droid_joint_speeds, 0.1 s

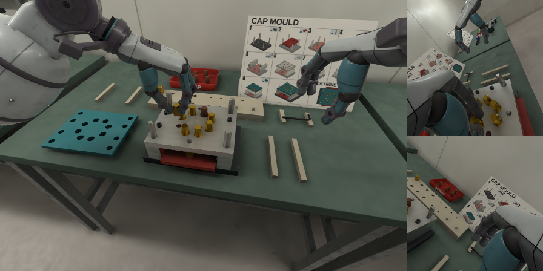R joints 134 71 -77 138 -111 79 -119, 605 -219 193, 12 2 -99, 98 15 12, 70, tips 22 13 153, 33 103 155, 9 103 154. L joints 95 48 -38 121 94 -80 -10, 625 96 154, 3 -12 -99, -27 96 -12, 8, tips 22 -43 153, 34 -71 155, 8 -72 154. Torso joints 281. Base. Camera 259 5 413, 71 4 -70, 6 -100 0

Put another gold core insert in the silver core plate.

[0.00, 0.01, 0.00, 0.00, 0.00, 0.00, 0.00, 0.41, 0.000, 0.000, 0.000, 0.000, 0.000, 0.000, 0.000, 0.000, 0.000, -0.11, 0.02, -0.02, 0.03, -0.08, 0.07, -0.05, 1.00, 0.000, 0.000, 0.000, 0.000, 0.000, 0.000, 0.000, 0.000, 0.000, 0.000, 0.000, 0.000, 0.00]
